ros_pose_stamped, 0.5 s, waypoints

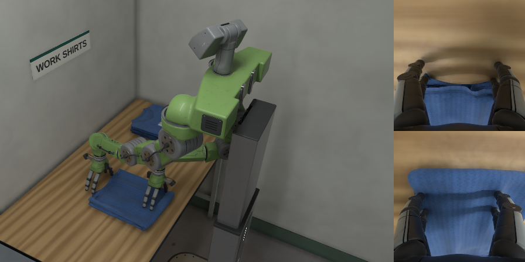R 277 -22 831, 0 11 -99, 0 99 11, 126, tips 18 -74 147, 18 74 147, -18 74 147, -18 -74 146. L 581 -3 817, 5 3 -100, -3 -100 -3, 126, tips 18 74 147, 18 -75 147, -18 -74 147, -18 75 146. Base. Camera -309 1130 2195, 27 -76 -59, -91 -40 9
right_pose: {position: {x: 0.2774, y: -0.0224, z: 0.8313}, orientation: {x: -0.002, y: 0.998, z: 0.056, w: 0.000}}
right_gripper: {position: 0.1261}
right_thumb: {thumb_x: 0.0185, thumb_y: -0.0742, thumb_z: 0.1470}
right_index: {index_x: 0.0184, index_y: 0.0738, index_z: 0.1468}
right_middle: {middle_x: -0.0184, middle_y: 0.0741, middle_z: 0.1466}
right_ring: {ring_x: -0.0184, ring_y: -0.0739, ring_z: 0.1465}
left_pose: {position: {x: 0.5808, y: -0.0030, z: 0.8166}, orientation: {x: -0.999, y: 0.017, z: -0.024, w: 0.015}}
left_gripper: {position: 0.1261}
left_thumb: {thumb_x: 0.0184, thumb_y: 0.0744, thumb_z: 0.1466}
left_index: {index_x: 0.0184, index_y: -0.0746, index_z: 0.1467}
left_middle: {middle_x: -0.0184, middle_y: -0.0736, middle_z: 0.1466}
left_ring: {ring_x: -0.0184, ring_y: 0.0745, ring_z: 0.1464}
base: {forward: 0.0000, left: 0.0000, turn_left: 0.000}

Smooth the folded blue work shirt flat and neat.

right_pose: {position: {x: 0.2758, y: -0.0220, z: 0.8272}, orientation: {x: 0.001, y: 0.998, z: 0.061, w: -0.001}}
right_thumb: {thumb_x: 0.0187, thumb_y: -0.0742, thumb_z: 0.1470}
right_index: {index_x: 0.0184, index_y: 0.0741, index_z: 0.1471}
right_middle: {middle_x: -0.0184, middle_y: 0.0742, middle_z: 0.1470}
right_ring: {ring_x: -0.0184, ring_y: -0.0726, ring_z: 0.1467}
left_pose: {position: {x: 0.5796, y: -0.0015, z: 0.8132}, orientation: {x: -0.999, y: 0.017, z: -0.026, w: 0.026}}
left_thumb: {thumb_x: 0.0184, thumb_y: 0.0743, thumb_z: 0.1467}
left_index: {index_x: 0.0184, index_y: -0.0736, index_z: 0.1472}
left_middle: {middle_x: -0.0184, middle_y: -0.0735, middle_z: 0.1466}
left_ring: {ring_x: -0.0184, ring_y: 0.0662, ring_z: 0.1491}
base: {forward: 0.0001, left: 0.0000, turn_left: 0.000}
